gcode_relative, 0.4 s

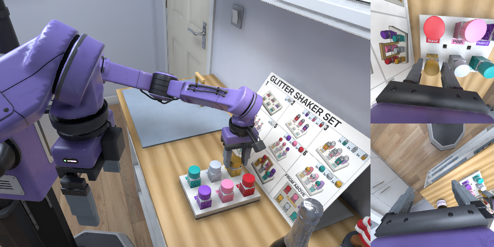R 334 -261 323, 0 0 -100, 0 100 0, 94. L 593 83 76, 0 0 -100, -96 -29 0, 47. Base. Camera 490 -527 654, -7 81 -59, 100 9 1

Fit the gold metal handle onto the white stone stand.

T2 G91 G1 X-5.6 Y19.5 Z53.5 A0.0 B0.0 C5.0 S94.0
